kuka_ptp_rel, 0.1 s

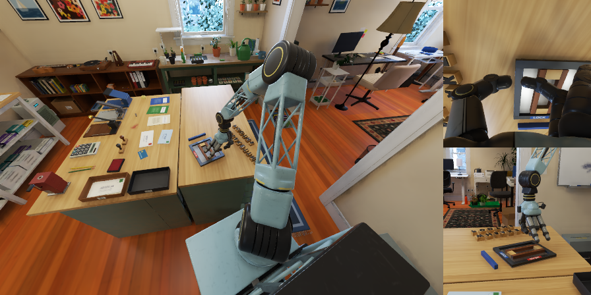R joints 42 42 32 112 -32 36 -83, 642 -161 52, -1 5 -100, -5 100 5, 15, tips 0 -22 157, 30 120 161, 0 17 160, -30 120 161. Torso joints 555. Camera 11 167 845, 60 -31 -74, -45 -89 0

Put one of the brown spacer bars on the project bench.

PTP_REL {A1 -1.21, A2 0.98, A3 0.39, A4 -1.70, A5 0.56, A6 0.76, A7 0.59}
GRIP(15.7)
SET_index({index_x 0.0, index_y 2.6, index_z -1.4})
